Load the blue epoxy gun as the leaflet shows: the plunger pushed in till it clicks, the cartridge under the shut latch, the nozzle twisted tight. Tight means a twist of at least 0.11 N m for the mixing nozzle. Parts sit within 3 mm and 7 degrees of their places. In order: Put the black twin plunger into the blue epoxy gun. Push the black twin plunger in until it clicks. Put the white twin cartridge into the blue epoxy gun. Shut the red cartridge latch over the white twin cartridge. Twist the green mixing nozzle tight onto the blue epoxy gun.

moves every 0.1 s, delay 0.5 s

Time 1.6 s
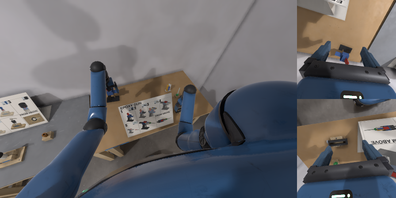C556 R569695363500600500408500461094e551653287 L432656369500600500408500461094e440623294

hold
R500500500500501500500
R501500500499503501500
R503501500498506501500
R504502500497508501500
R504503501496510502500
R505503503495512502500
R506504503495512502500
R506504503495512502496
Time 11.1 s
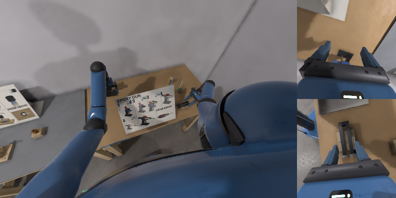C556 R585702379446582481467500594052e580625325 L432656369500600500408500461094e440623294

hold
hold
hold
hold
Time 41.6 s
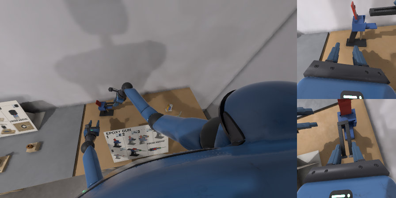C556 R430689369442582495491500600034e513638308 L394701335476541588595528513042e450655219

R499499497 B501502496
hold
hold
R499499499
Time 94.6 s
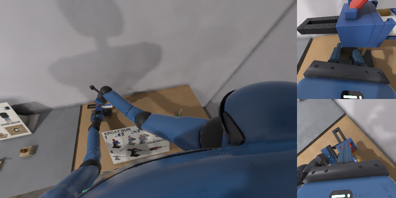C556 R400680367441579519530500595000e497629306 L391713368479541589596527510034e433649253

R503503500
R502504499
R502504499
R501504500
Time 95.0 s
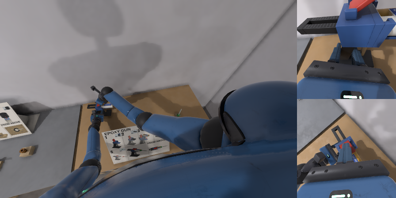C556 R401681367441579519530500595000e498630306 L391713368480541589596527510034e433649253

hold
R501500500
hold
hold
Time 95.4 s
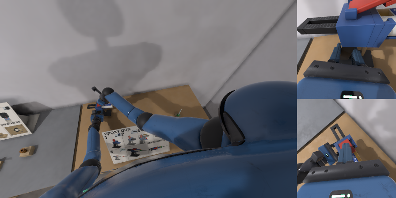C556 R402683367441579519530500595000e498631306 L391713368480541589596527510034e433649253

hold
hold
R500500499
R500501499
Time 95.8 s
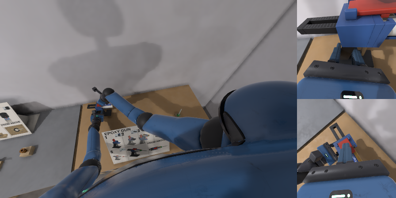C556 R402684367441579519530500595000e499631306 L391713368480541589596527510034e433649253

R501501500
R501501500
hold
R500500500
R500500500
hold
R501500500
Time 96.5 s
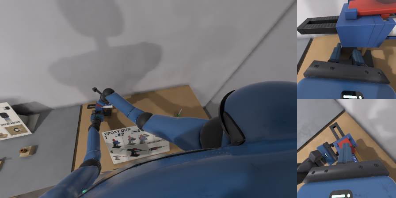C556 R402685367441579519530500595000e499631306 L391713368480541589596527510034e433649253

hold
R501501500
hold
R500501499
hold
R500502500
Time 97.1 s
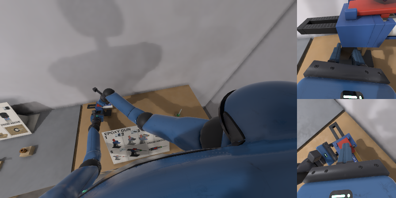C556 R403685367441579519530500595000e499631306 L391713368480541589596527510034e433649253

hold
hold
hold
hold
hold
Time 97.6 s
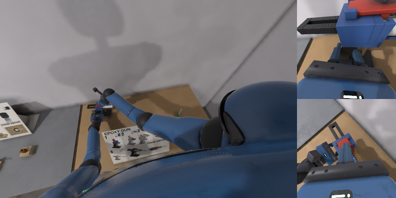C556 R403685368441579519530500595000e498631306 L391713368479541589596527510034e433649253

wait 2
R499495499
R501487499
R508480499501499499500
R517479497503497496500
R525481494505494493500
R530484493506491491500
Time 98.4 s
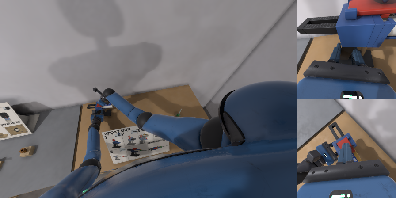C556 R402685368441579519530500595000e498631306 L391713368479541589596527510034e433649253

R533488494507489490500
R533489495507488490500
R533489496507488490500
R532489496508488491500
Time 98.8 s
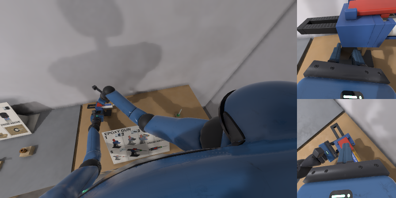C556 R406678367443580519528497596000e501633304 L391713368480541589596527510034e433649253

R532490495508488491500
R533489495507488491500
R534489495507487491500
R535490495507487492506
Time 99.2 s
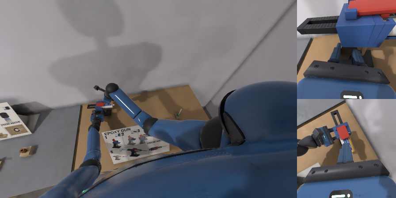C556 R420672365452585520511484598000e507639301 L391713368479541589596527510034e433649253

R535492496507487492500
R534494496506486492508
R534497497506486492500
R534498498506486493504
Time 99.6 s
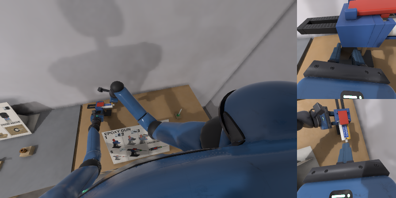C556 R434667363459589522491472596000e513643298 L391713368479541589596527510034e433649253

R535499498506486493500
R536501498506486493504
R536501498506486493500
R535500499505486493504
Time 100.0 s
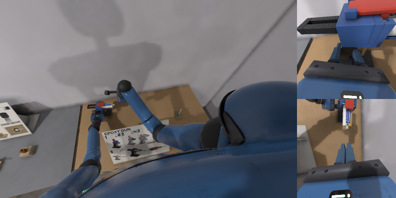C556 R451663361466591524465464587006e521647294 L391713368479541589596527510034e433649253

R534501500505486493500
R534503500505486493503
R534505500505486493500 L500497499500500499500
R534506500504486493504 L500494499500500498500
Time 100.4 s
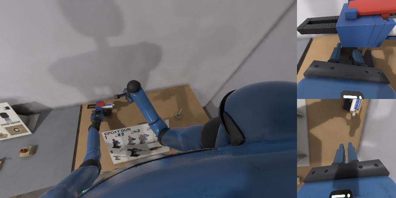C556 R465663360469592526446461575014e527649291 L391713368479541589596527510034e433649253

R533508501504486493500 L500491500501500497500
R533510502504485493504 L500489501501500496500
R532511501503485493500 L501489500501500494500
R532512501503486494503 L502491500501500492500
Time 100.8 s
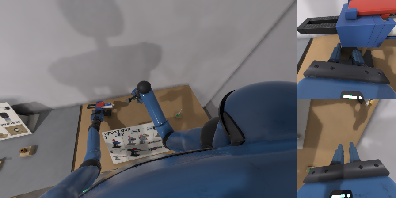C556 R481664360473592527427462558021e533652287 L391713368479541589596527510034e433649253

R534514503503486493500 L501492500501500491500
R535514504502485493504 L501493500501500490500
R534514503501485493500 L501494500502500490500
R534514502501485493504 L501495499502500491500
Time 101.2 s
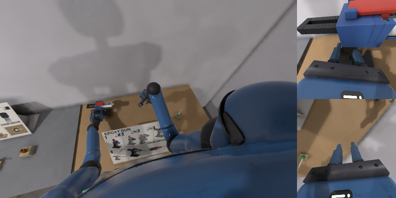C556 R498668361477593527411468534029e540653282 L391710368482542589597522510034e434650251

R534514502501485493500 L501495499501500491500
R534513503500485493503 L502494500501500490500
R535513503499485493500 L502493500501500491500
R535514503499485493500 L502494500501500491500
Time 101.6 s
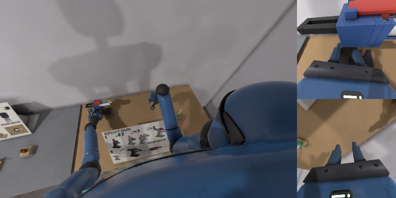C556 R511674363480594526404475515036e543654279 L392708368487543589599510510034e433650251

R535514504498485494500 L502495499501500491500
R536514505497485494500 L501495499501500491500
R535514505497486493500 L501495500501500490500
R534513504496486493504 L501496500501500490500
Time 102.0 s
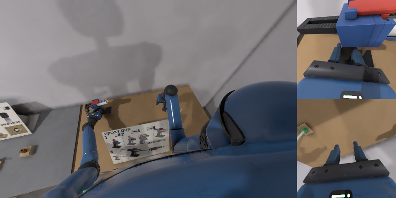C556 R528681364484596521402487488043e545654278 L392706368494543590599493510034e432650251

R534512502495486493500 L501497500501500491500
R533511501494486494500 L501497499501500492500
R530510497494488495500 L501496499501500492500
R527508493495490495497 L502496499501500493500
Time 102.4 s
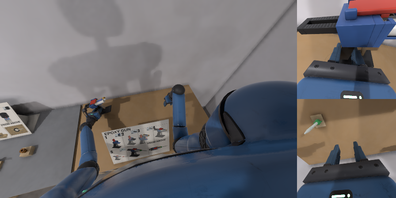C556 R542687366488598515405493468043e547654281 L393705368499543590598481510034e431650251

R520507491497494497500 L501497500501500495500
R512505491498497498500 L500498499501500496500
R506503494 L500498499
hold
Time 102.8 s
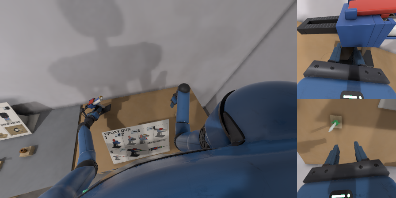C556 R557693367495600506414499449047e549653287 L393704368505541591594467510034e430649252

hold
hold
hold
hold
